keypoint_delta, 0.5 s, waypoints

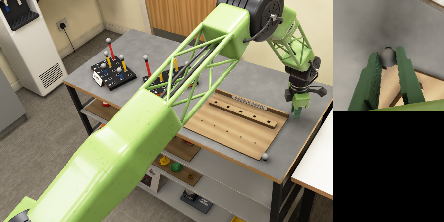R 352 1005 970, 0 100 0, 0 0 -100, 22. Base. Camera 1034, -10 68 73, 99 15 0

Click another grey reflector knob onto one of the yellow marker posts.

R351447629494499477508499519
